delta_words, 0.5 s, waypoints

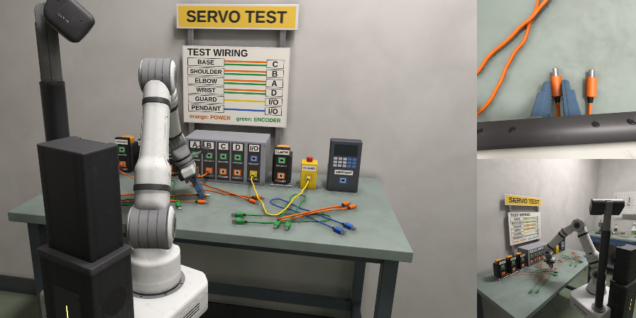R -127 533 1417, 44 90 4, 9 0 -100, 14. Base. Camera 557, 1 27 96, 100 -2 0

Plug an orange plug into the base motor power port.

R right 1 up 58 close 14 B500500500
